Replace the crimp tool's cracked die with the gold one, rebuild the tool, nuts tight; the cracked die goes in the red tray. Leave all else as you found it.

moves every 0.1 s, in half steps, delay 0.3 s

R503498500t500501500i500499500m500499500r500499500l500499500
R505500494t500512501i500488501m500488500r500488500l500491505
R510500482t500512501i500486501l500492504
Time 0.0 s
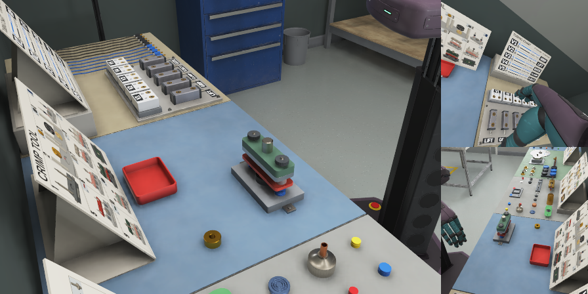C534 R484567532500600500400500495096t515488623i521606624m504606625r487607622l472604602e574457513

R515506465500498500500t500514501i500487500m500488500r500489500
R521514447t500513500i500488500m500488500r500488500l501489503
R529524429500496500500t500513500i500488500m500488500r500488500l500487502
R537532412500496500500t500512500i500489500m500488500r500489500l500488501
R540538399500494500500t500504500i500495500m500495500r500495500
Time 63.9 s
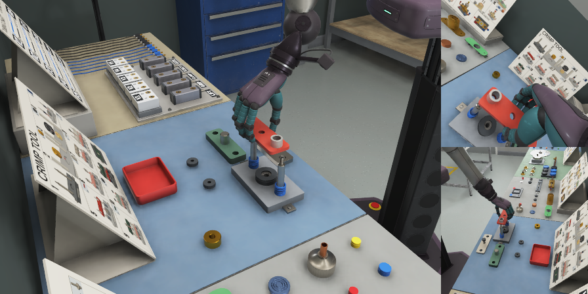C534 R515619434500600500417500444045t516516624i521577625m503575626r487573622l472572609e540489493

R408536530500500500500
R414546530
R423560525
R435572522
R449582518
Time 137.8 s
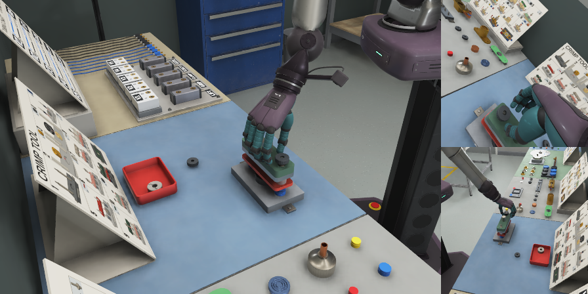C534 R523627420500600500432500427033t512522624i521569625m504569625r488570621l472572609e554499483

R498498550t501502500e487498542
R445498569e478502563
R424500572e475508566
R427502542r500493498e483510533
R445502499m500494498r500498499e494510489
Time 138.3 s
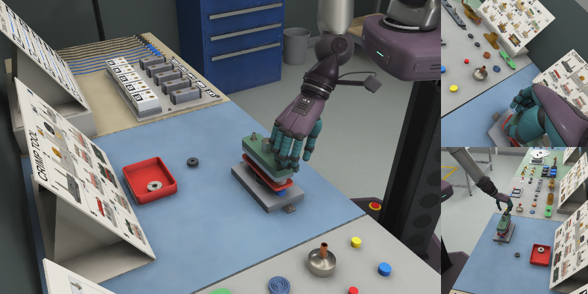C534 R533626417500600500432500426031t515524624i521570625m504570625r488577623l472572609e555498485

R493500454500500500500i500494500e510504447
R542498430i500499500m501500500r500501500
R585498445m500501501
R598498470t507505500
R555498514t505506500
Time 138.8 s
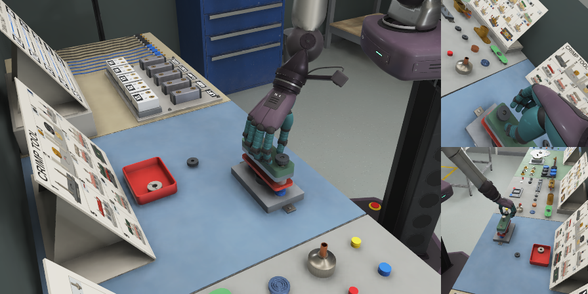C534 R522627421500600500432500427030t515524624i521570625m504569625r487570621l472572609e553499486

R497498548t501501500
R445498569
R424502572r499496500
R427502542r500494500
R445502499m500493498r500498500
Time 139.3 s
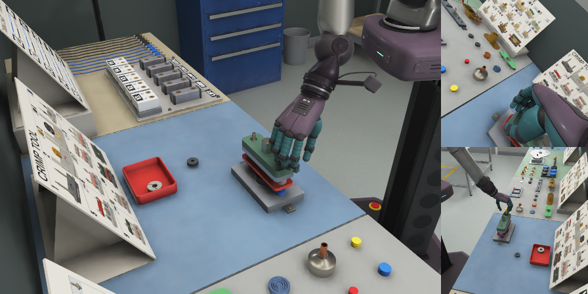C534 R533627417500600500432500426031t516524625i521570625m504570626r488576622l472572609e555498484

R493500454i499494499m500498499
R542498430i500499500r500501500
R585498445m500501500r500501500
R596498471e521490468
R555498514t504506499
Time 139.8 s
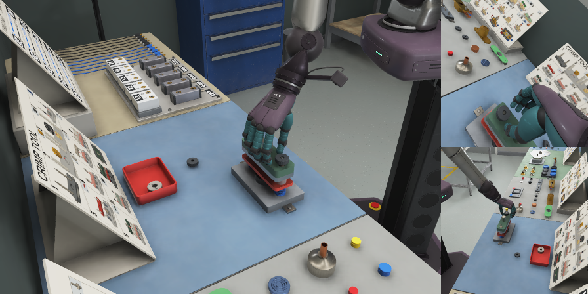C534 R523627420500600500432500427032t512522625i521569625m504569625r488570622l472572609e555499482

R498498550t501502500
R447498568
R424500572t499499500r499495499
R426502541r500493499
R441502503m500493499r500498500
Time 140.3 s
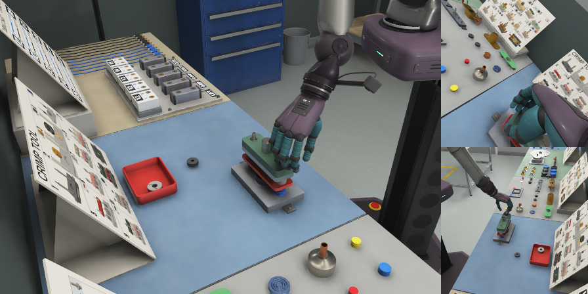C534 R535627416500600500432500426031t516524624i521570625m504570625r488575622l472572609e557497480

R464500481i499494499m500498500
Ri500499500r500501500
Rm500501500
hold
hold
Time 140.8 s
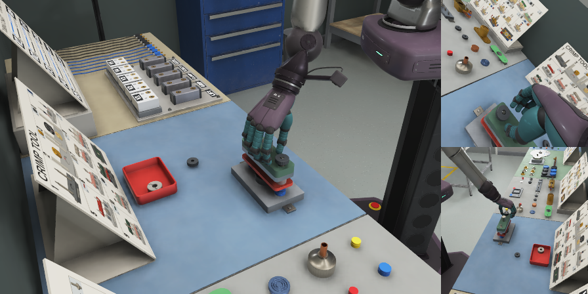C534 R521627422500600500432500427031t515523624i521570625m504569625r488570622l472572609e553499486

R530498473
R561498450
R592498449
R602498471t508505500
R556498513t506507500
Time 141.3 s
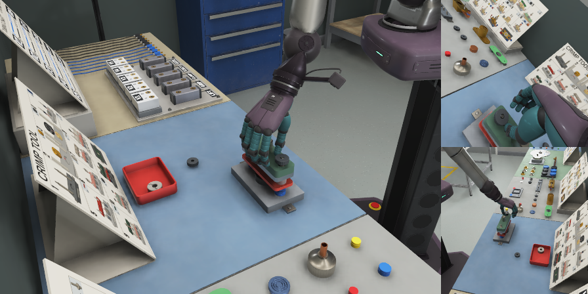C534 R522627419500600500432500427033t511522624i521570626m504570625r488570621l472572609e555499482

R498500550t502502500
R447500568
R424502572t499499500
R428502540m499496499r499494499
R445500499m499493498r500498500
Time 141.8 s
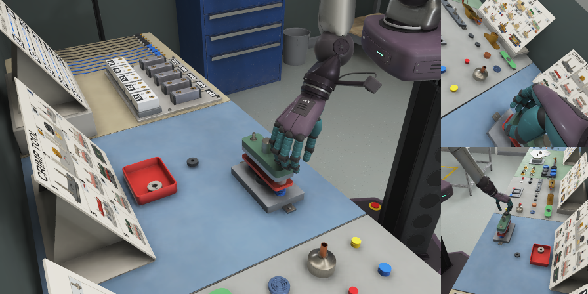C534 R533627417499600500432500426031t516524624i521570626m504570625r488576622l472572609e556497482

R493500454i499494499m500498500e506508454
R542498430i500499499
R583498443m500501500r500501500
R596498471t506505500i500501500
R555498514t504506500
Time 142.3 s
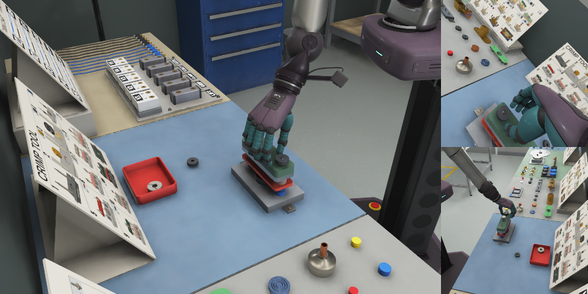C534 R523627420500600500432500427032t512522624i521569625m504569625r488570622l472572609e555499482

R498500550t501502500
R447498568
R424500572r499495499
R426502541t500499500r500493499
R445502499i499497500m500493499r500498500
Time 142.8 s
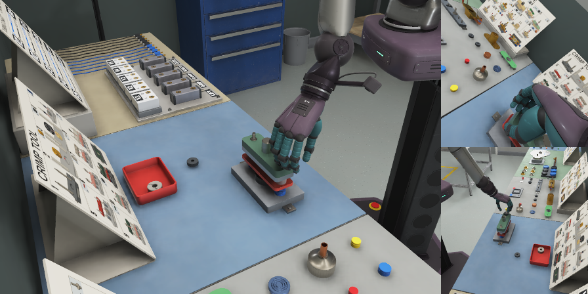C534 R533627417499600500433500426031t515524624i521570625m504570625r488576622l472572609e556497482

R493500454i499494500m500498500
R542498430i500498500r500501500
R583498443m500501500
R596496471t506506500i500501500
R553498516i500501500
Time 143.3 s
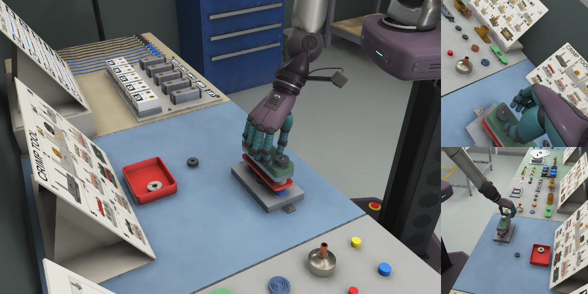C534 R523628420500600500432500427033t513522625i521569626m504569625r487570622l472572609e555499481

R498498550t501502500e481500548
R445498569e465508571
R424502572
R427504542r499495500
R446502497m500493499
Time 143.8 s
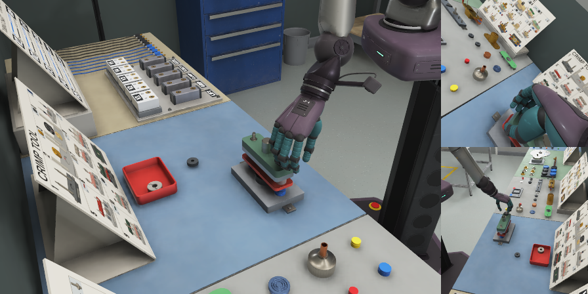C534 R533627417499600500432500426031t515524625i521570625m504570625r488575622l472572609e557497482

R495500452i499494499m500498500
R542498430i500498500r500501500
R582498445m500501500
R596498471i500501500
R555498514
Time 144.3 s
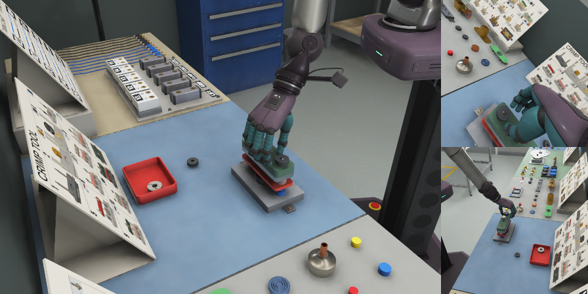C534 R523628420500600500432500427032t512522625i521569625m504569625r487570622l472572609e555499481

R498498550
R445498569
R424500572r500495499
R426502541r500493499
R446502497m500493499r500498500
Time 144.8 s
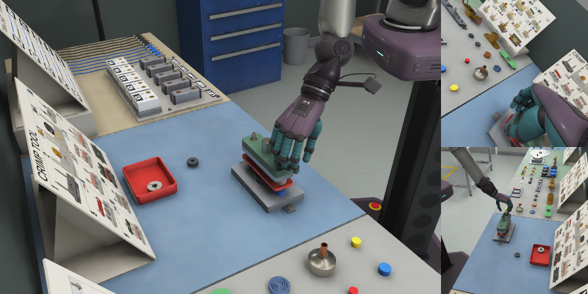C534 R533627417499600500432500426031t515524625i521570625m504570625r488576622l472572609e557497481

R495500452i500495500m500498500
R543498431r500501500
R582498445m500501500
R598498470e529488465
R553498513t505506500
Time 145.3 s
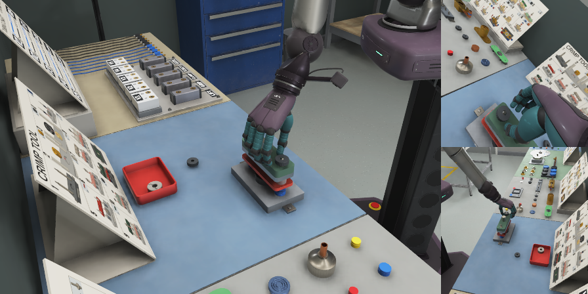C534 R522628421500600500432500427031t515524625i521570625m504569625r487570622l472572609e555499483

R499498545t501501500i500501500
R454498548
R438500536
R454502521r500494499
Rm499496499
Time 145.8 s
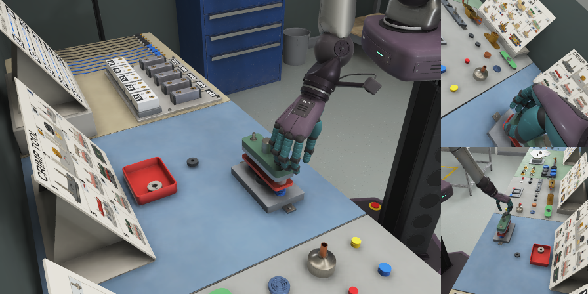C534 R533627417499600500432500426031t516524625i521570626m504570625r488575622l472572609e558497480

Rr500499500
Rt499500500r500501500
hold
hold
R500500500500466500500
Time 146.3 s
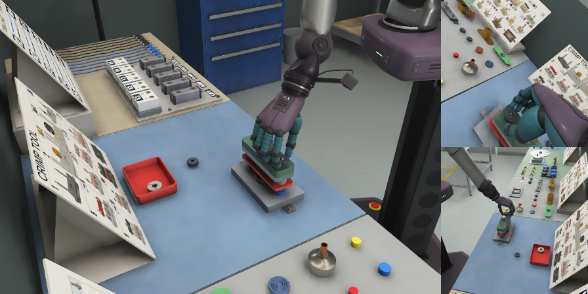C534 R526628420500600500432500427031t516524625i521570626m504570625r488570621l472572609e556498482

R503500500500430500500
R500500503500402500500
R499498504499392499500
R499496504497390500500
R499496504497396500500e441592589
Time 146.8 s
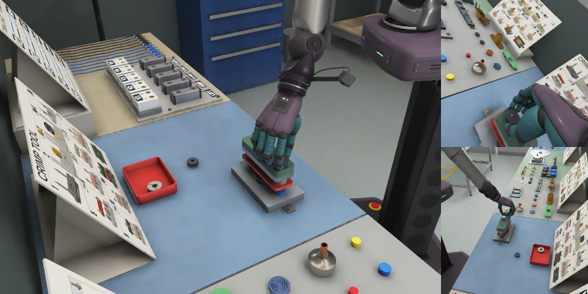C534 R527628420500600501450501413031t515524625i521570626m504569625r488571621l472572609e552500487

R497496506497426500500
hold
R500496503500486500500
R501498501500496500500
hold
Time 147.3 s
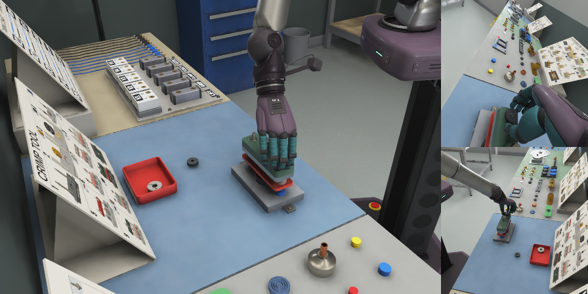C534 R526628420500600500518500402031t515524625i521570626m504569625r488571621l472572609e539517509

hold
R501502501t500506500i500493500m500495500r500496500l500495500
R503504500
Rt500506499i500496499m500495500r500496500l500495500
Rt500501499i500499499m500495500r500496500l500495500
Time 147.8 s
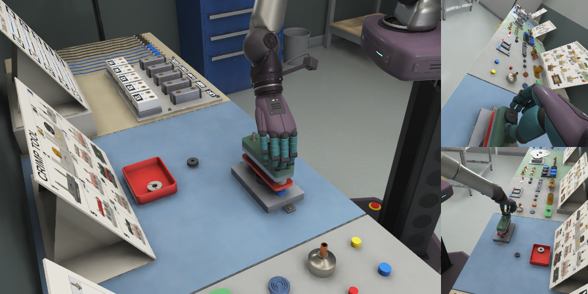C534 R526628420500600500520500402028t515525625i521569626m504568625r488570621l472571609e538518509

Rm500495500r500496500l500494500
R503500503500502500500i500498500m501500500r500494500
R503500503500516500500t502516496i499491498m501498499
R503500503500532500500t503529490i499485495m501494497
R503498503500546500500t504533487i499482494m500491496
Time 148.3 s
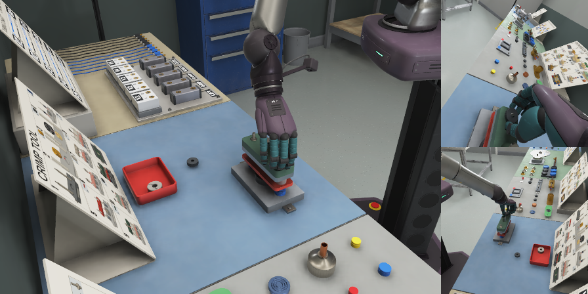C534 R526628420500600500520500402023t515527624i521567626m504562626r488562621l472562609e538518509

R504498501499550501500t505535485i499480493m500490496
R503498500499552501500t507535484m500489495
R503498500499552501500t509534485i498480493
R500498500500552500500t512535485
R500498500500552500500
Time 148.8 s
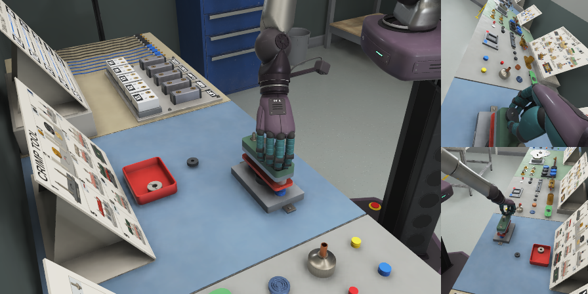C534 R526629420500600500495500400019t510530624i522565625m504563625r488560621l472561609e541513506

R500498500501552501500
R500498500501550501500t514535484
R501498501501542501500
R501498501499532501500t517535484
R501498501499524501500
